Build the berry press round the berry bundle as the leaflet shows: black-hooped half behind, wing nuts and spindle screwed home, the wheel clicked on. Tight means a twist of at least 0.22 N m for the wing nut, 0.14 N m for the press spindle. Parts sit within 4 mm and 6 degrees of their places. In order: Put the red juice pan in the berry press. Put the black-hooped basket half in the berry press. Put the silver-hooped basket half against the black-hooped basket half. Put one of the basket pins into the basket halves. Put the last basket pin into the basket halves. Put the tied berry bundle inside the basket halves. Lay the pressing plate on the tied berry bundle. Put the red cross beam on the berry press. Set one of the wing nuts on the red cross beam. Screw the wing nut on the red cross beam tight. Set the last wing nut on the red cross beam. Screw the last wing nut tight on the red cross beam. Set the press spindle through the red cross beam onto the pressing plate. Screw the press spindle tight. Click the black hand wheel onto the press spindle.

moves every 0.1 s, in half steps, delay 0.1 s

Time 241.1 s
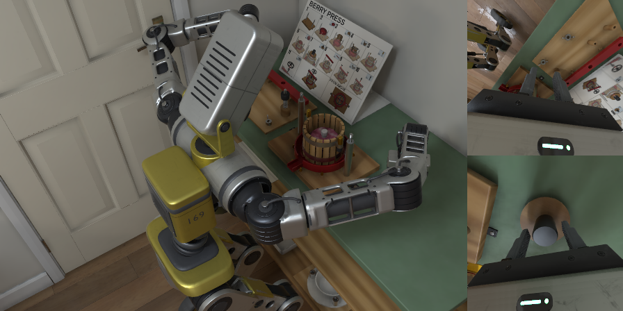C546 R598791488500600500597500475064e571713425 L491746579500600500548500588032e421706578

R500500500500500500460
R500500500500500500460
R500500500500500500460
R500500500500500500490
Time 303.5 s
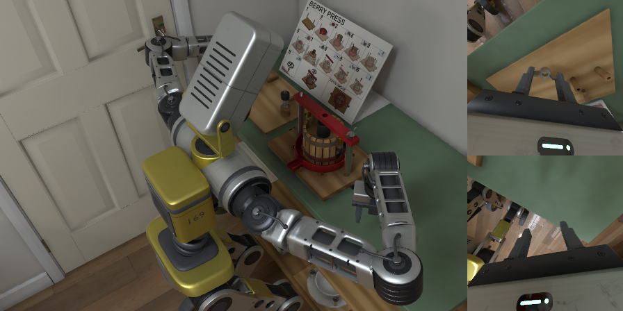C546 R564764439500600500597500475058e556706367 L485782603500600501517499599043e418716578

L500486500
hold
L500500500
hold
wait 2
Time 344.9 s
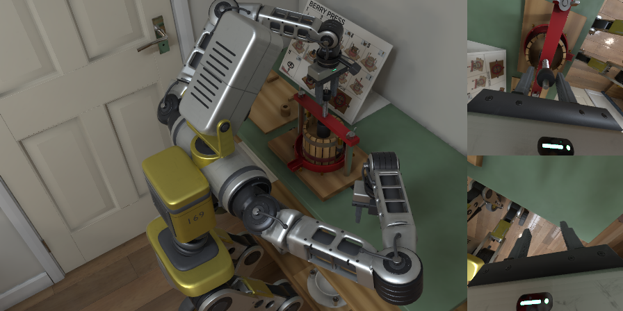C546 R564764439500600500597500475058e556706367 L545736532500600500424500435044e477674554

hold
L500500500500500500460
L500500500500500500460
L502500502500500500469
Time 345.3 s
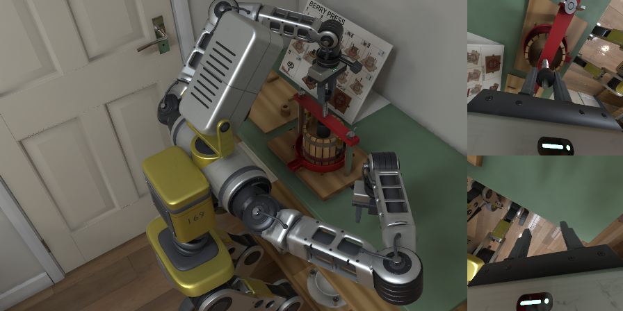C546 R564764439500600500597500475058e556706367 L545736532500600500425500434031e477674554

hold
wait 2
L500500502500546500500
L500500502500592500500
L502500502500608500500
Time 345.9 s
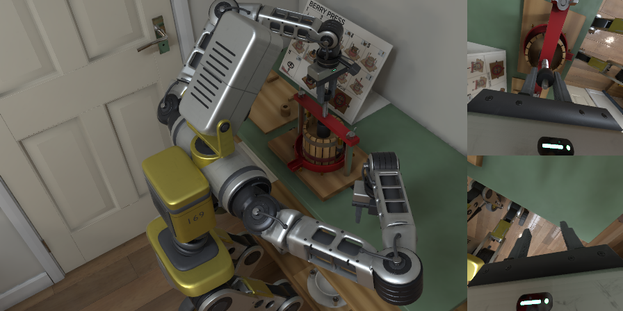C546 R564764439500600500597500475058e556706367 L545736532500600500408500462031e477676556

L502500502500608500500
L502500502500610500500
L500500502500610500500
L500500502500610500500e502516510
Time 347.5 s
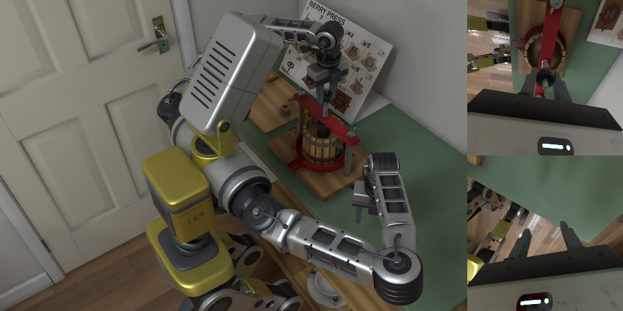C546 R564764439500600500597500475058e556706367 L545737532500600500596500529031e481693564

L500500502500608500500
L500500502500608502500
L500500502500610502500
L500500502500610500500
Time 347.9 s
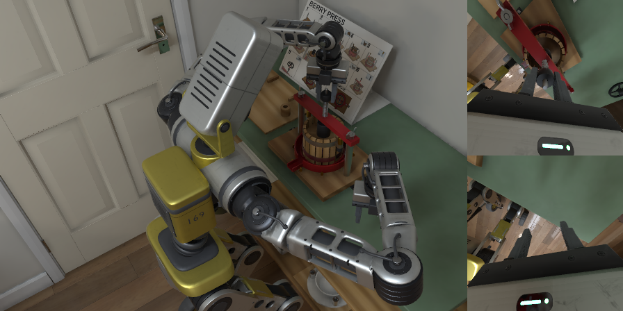C546 R564764439500600500597500475058e556706367 L545737532500600500587500450031e482696564

L500500502500608500500
L500500502500608502500
L500500502500608500500e504504499
L500500502500610500500
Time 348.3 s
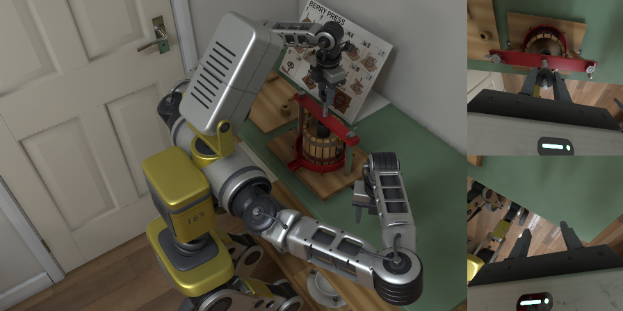C546 R564764439500600500597500475058e556706367 L545737532500600500524500403031e483699564

L500500502500602500500
L500500502500564500500
L500500502500524500514
L500500502500504500513
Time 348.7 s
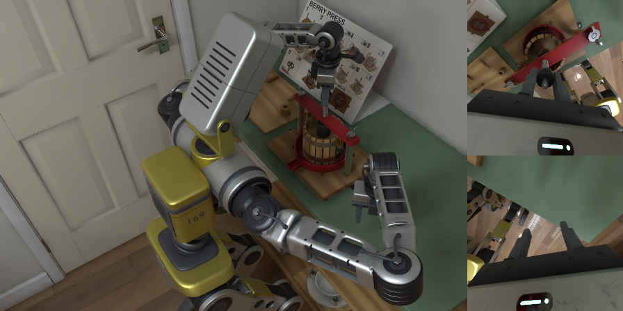C546 R564764439500600500597500475058e556706367 L545737532500600500475500403045e483700565

hold
hold
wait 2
L500500500500454500500
L502500500500410502500
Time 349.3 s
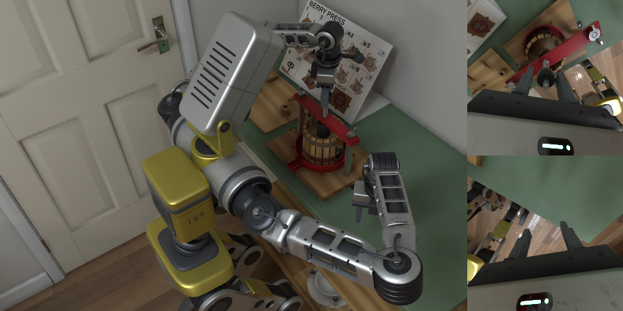C546 R564764439500600500597500475058e556706367 L545737532500600500479500402044e483700565

L500498500500392502500
L500498500500392500500e496486499
L500500500502392500500
L500500500500390500500
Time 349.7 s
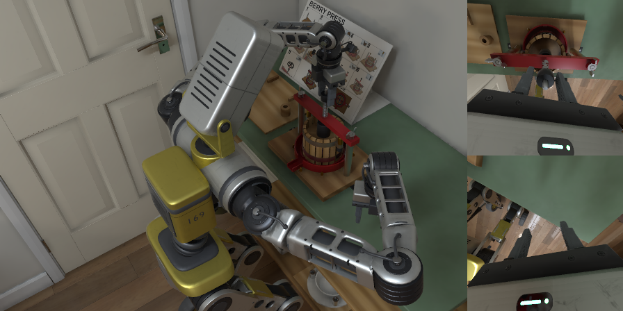C546 R564764439500600500597500475058e556706367 L545737532500600500555500416044e482697564

L500500500500390500500
L500500500500392500500e493482497
L500500500500392500500
L500500500500390500500
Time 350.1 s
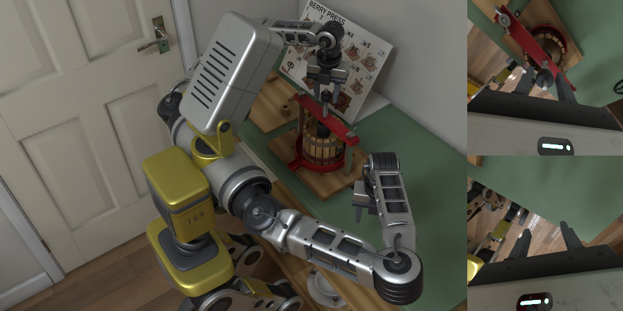C546 R564764439500600500597500475058e556706367 L545737532500600500598500482044e481694564

L500500500500390500500
L500500500502392500500
L500498500502392500500
L500500500500390500500e495480495
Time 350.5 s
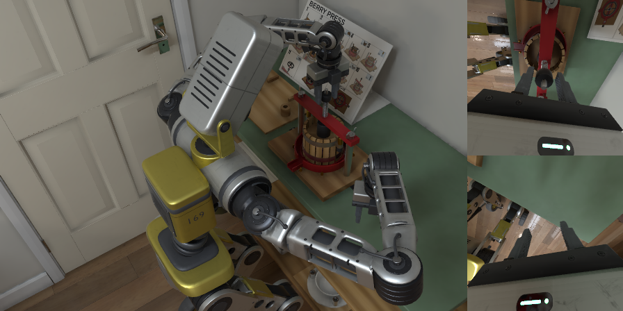C546 R564764439500600500597500475058e556706367 L545737532500600500581500559044e481692563

L500500500500390500500
L500500500500392500500
L500500500500392500500
L500500500500392500500
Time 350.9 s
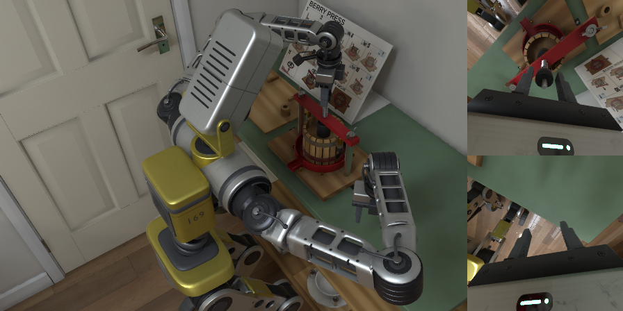C546 R564764439500600500597500475058e556706367 L545737532500600500513500599044e480688562

L500500498500390500500e494478491
L500500498500390500500
L500500500500392500500
L500500500500392500500
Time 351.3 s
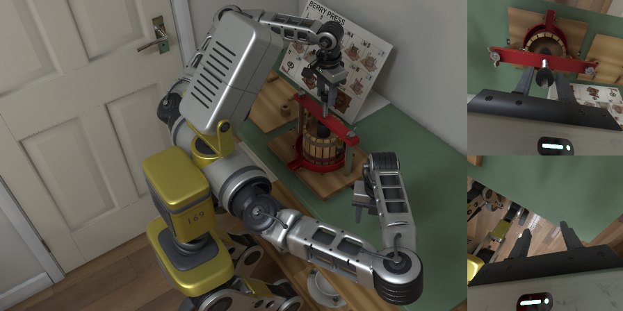C546 R564764439500600500597500475058e556706367 L545737532500600500437500577044e479684560

L500498500500392500500
L500500500500390502500
L500500500500390502500e496474482
L500500500500392500500
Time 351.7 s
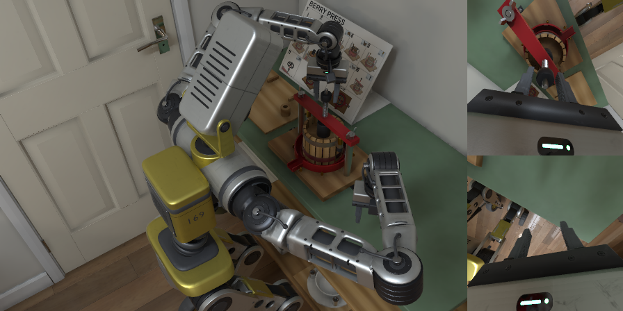C546 R564764439500600500597500475058e556706367 L545737532499600500400499507044e478679558

L500498500502392500500
L500500500500398500500
L500500500500436500500
hold
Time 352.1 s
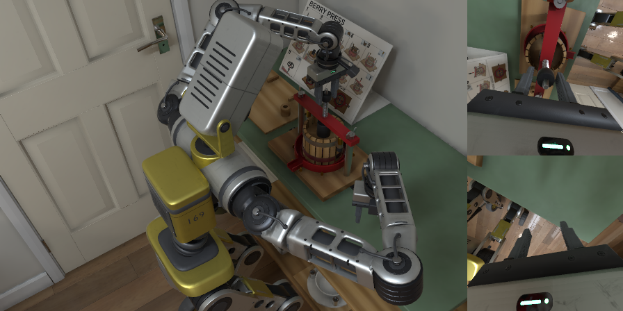C546 R564764439500600500597500475058e556706367 L545737532500600500422500437044e477675555

L500500500500496500500
L500500500500500500460
L500500500500500500460
L500500500500500500462
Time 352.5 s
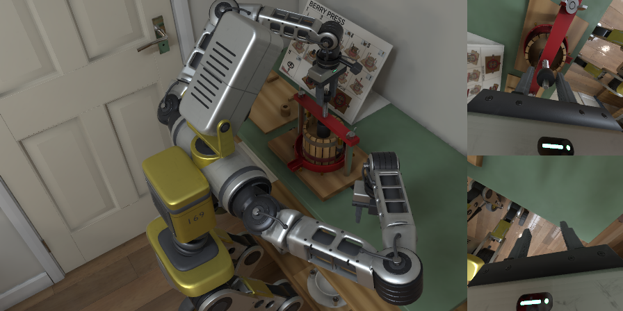C546 R564764439500600500597500475058e556706367 L545737532500600500425500434031e477675555

hold
hold
hold
L502500502500546500500
L502500502500592500500
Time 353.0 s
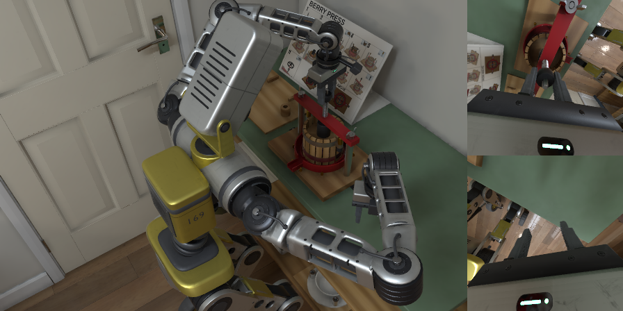C546 R564764439500600500597500475058e556706367 L545737532500600500417500444031e477676555

L500500502500608500500
L500500502500610500500
L500500502500610500500
L500500500500608500500e504516509
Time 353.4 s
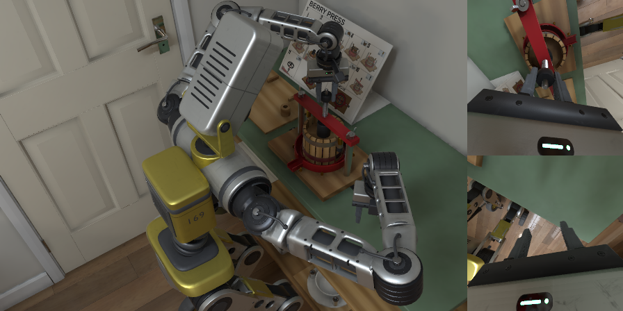C546 R564764439500600500597500475058e556706367 L545737532500600500402500521031e478681559

L500500500498608500500
L500500500498610500500
L500500500498610500500
L500500502498610500500
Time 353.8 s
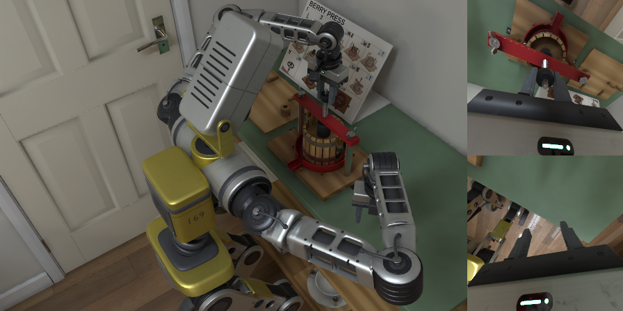C546 R564764439500600500597500475058e556706367 L545737532500600500448500586031e479685561

L500500502500608500500
L500500502498608500500e503512505
L500500502498608500500
L500500502500610500500
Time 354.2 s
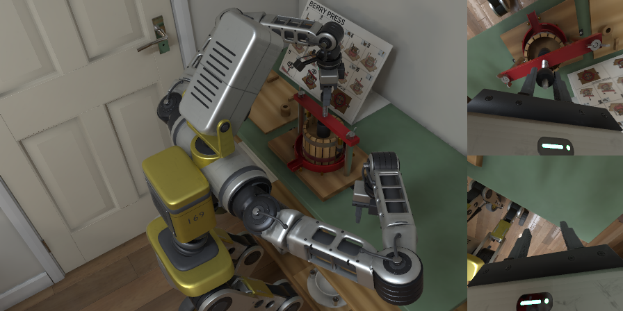C546 R564764439500600500597500475058e556705367 L545737532500600500526500597031e480689562

L500500502500610500500
L500500502498608500500
L500500502498608500500
L500500502498608500500
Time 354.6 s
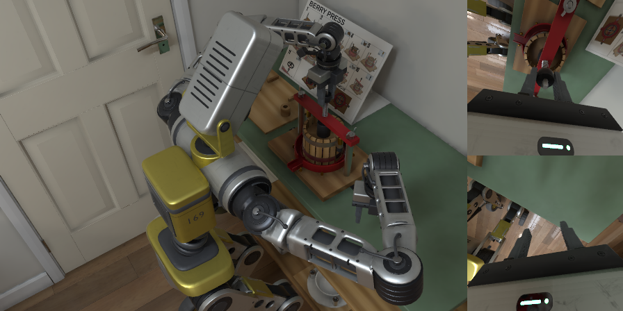C546 R564764439500600500597500475058e556705367 L545738532500600500588500547031e481693563

L500500502500610500500e502510502
L500500502500610500500
L500500502498608500500
L500500502500608500500
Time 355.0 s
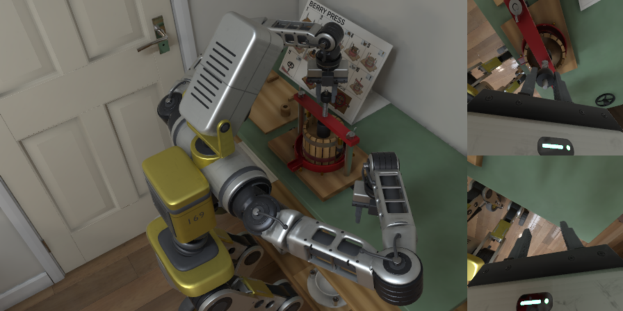C546 R564764439500600500597500475058e556706367 L545738532500600500595500469031e482696564

L500500502500608500500
L500500502500610500500
L500500502500610500500e504504499
L500500502500608500500
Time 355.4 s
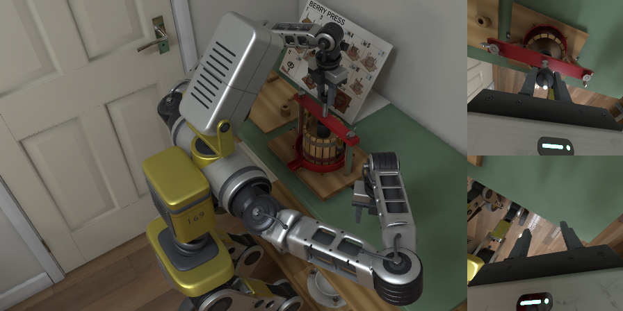C546 R564764439500600500597500475058e556706367 L545738532500600500542500409031e482699565

L500500502500608500500
L500500502500602500500
L502500502500564500500
L502500502500524500515
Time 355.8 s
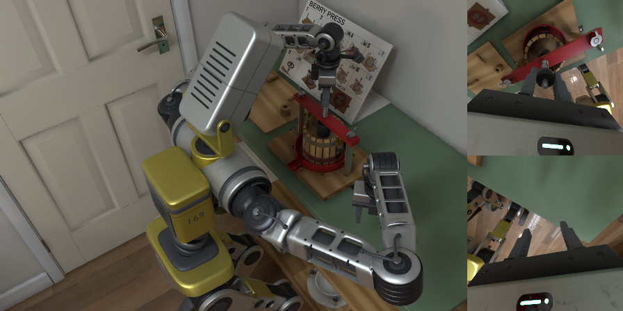C546 R564764439500600500597500475058e556706367 L545738532500600500477500403031e483701565

L500500502500504500513
L500500500
hold
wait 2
L500500500500454500500
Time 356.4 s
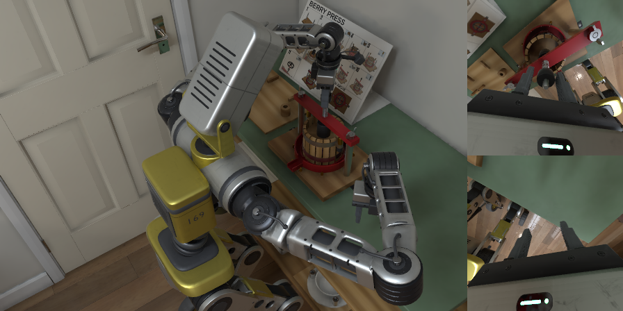C546 R564764439500600500597500475058e556706367 L545738532500600500475500403044e483701565

L500500500500410500500
L500500500500392500500
L500500500500392502500e495482497
L500500500500392502500
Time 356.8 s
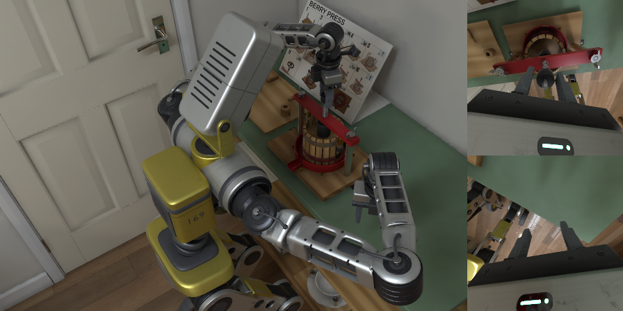C546 R564764439500600500597500475058e556706367 L545738532500600500537500407044e483698564

L500498500500390500500
L500500500500390500500
L500500500500392500500
L500500500500392500500
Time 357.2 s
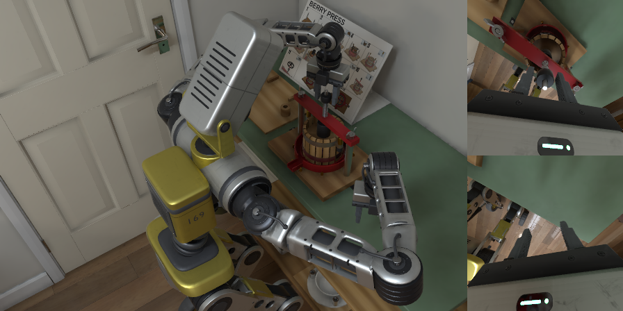C546 R564764439500600500597500475058e556706367 L545738532499600500593501463044e482696564

L500500500500390500500
L500500500502390500500e495478495
L500500500502392500500
L500500498500392500500
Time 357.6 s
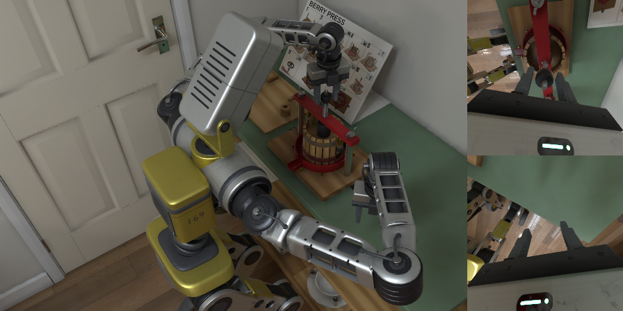C546 R564764439500600500597500475058e556706367 L545738532500600500591500542044e481692563

L500500500500392500500
L500500500500390500500
L500500500500390500500
L500500500500392500500e494480493
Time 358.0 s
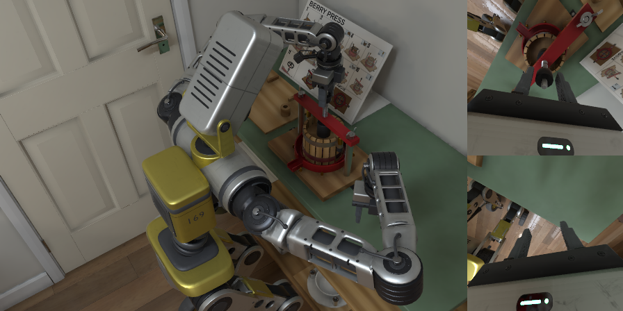C546 R564764439500600500597500475058e556706367 L545738532500600500532500595044e480690563

L500500500500392500500
L500500500500390500500
L500500500500390500500
L500500500500392500500
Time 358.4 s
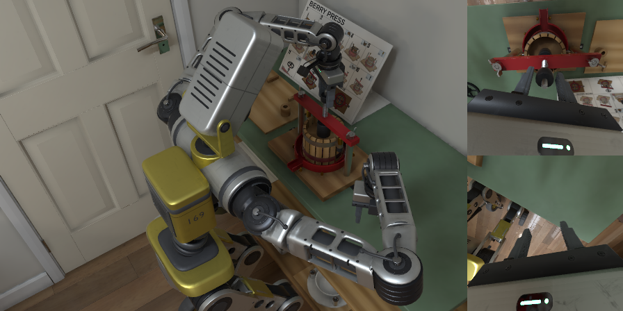C546 R564764439500600500597500475058e556706367 L545738532500600500453500588044e479686561

L500500500502392502500
L500500500500392502500e497474486
L502498500500390500500
L500498500500390500500
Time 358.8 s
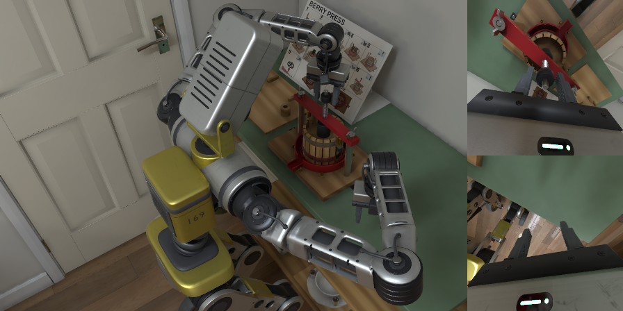C546 R564764439500600500597500475058e556706367 L545738532500600500404500528044e478681559

L500500500500392500500
L500500500500392500500
L500500500500398500500
L500500500500436500500
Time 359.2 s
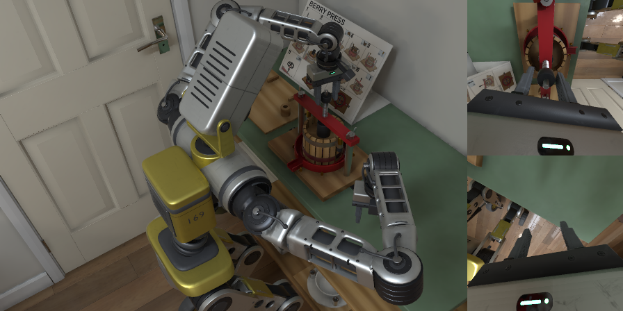C546 R564764439500600500597500475058e556706367 L545738532500600500414500450044e477677556

hold
L500500500500496502500
L500500500500500500460
L500500500500500500460
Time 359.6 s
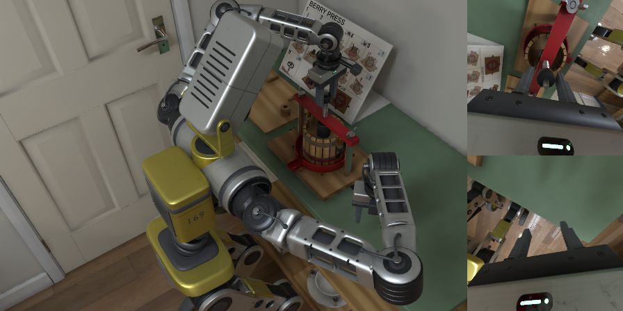C546 R564764439500600500597500475058e556706367 L545738532499600500425499434041e477676556

L500500502500500500469
hold
hold
hold
L500500502500546500500
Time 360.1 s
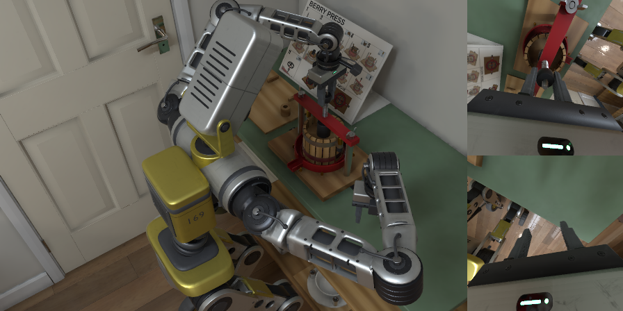C546 R564764439500600500597500475058e556706367 L545738532499600500425499434031e477676556

L500500502500590500500
L500500502500608500500
L500502502500610500500e503518512
L500502502500610500500
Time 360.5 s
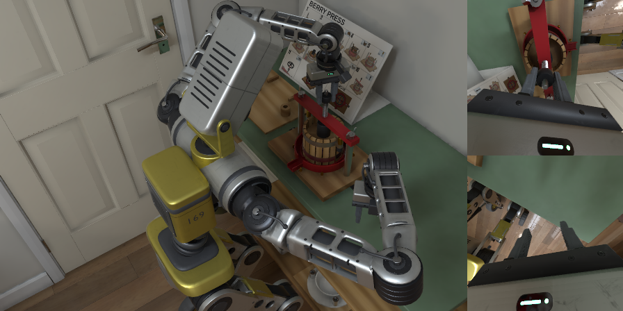C546 R564764439500600500597500475058e556706367 L545738531499600500400499501031e478681558

L500500502500608500500
L500500502500608500500
L500500502498610500500
L500500502498610500500
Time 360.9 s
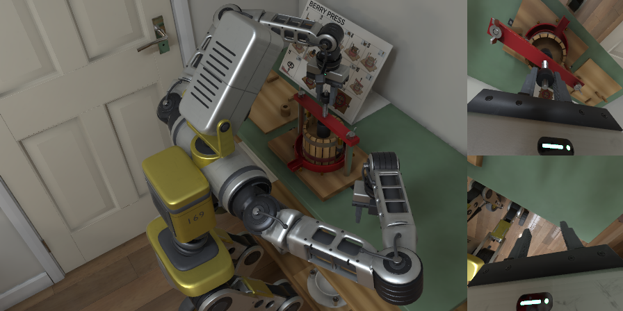C546 R564764439500600500597500475058e556706367 L545738532499600500432499573031e479685561

L502500502500608500500e501516506
L502500502498608498500
L502500502498610498500
L502500502498610500500
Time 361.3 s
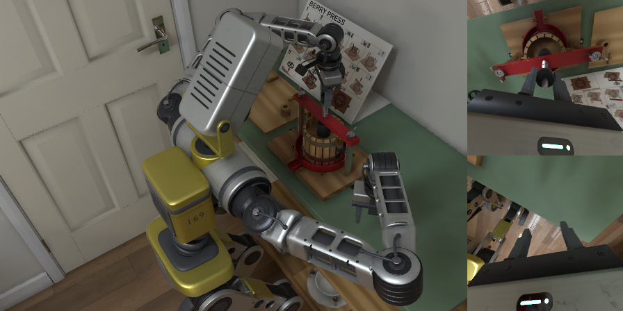C546 R564764439500600500597500475058e556706367 L545738532500600500506500600031e480689562

L502500502498608500500
L502500502498608500500e501514506
L502500502498610500500
L502500502498610500500
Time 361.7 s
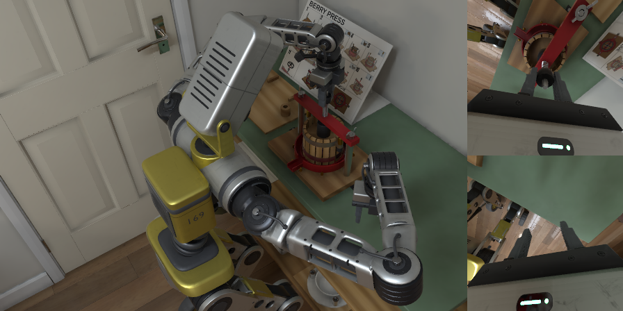C546 R564764439500600500597500475058e556706367 L545739532500600501577500564031e481693563

L502500500498608500500
L502500500498608500500e501512504
L500500500498610500500
L500500500498610500500
